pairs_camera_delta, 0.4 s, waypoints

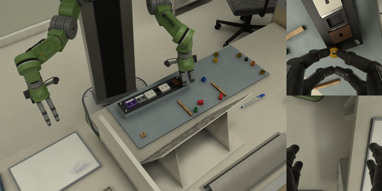R -406 57 1357, 2 67 74, 60 58 -55, 126, tips 18 -74 147, 18 74 147, -18 74 147, -18 -74 147. L 197 -71 1488, 15 66 74, -11 -73 67, 10, tips 19 11 141, 18 -15 144, -18 -6 141, -18 7 141. Base. Camera 1129, -2 -67 -74

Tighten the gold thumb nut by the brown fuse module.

R: position x=+1 y=+0 z=+0 rotation rx=+0.1 ry=+0.0 rz=+0.0 index index_x=+0 index_y=+0 index_z=+0 middle middle_x=+0 middle_y=+0 middle_z=+0 ring ring_x=+0 ring_y=+0 ring_z=+0 | L: position x=-4 y=+18 z=+5 rotation rx=+1.2 ry=+34.8 rz=+37.2 grip=-4 thumb thumb_x=+0 thumb_y=+5 thumb_z=+4 index index_x=+0 index_y=+2 index_z=+1 middle middle_x=+0 middle_y=-8 middle_z=+4 ring ring_x=+0 ring_y=+7 ring_z=+4 | base forward=+0 left=+0 turn_left=+0.0
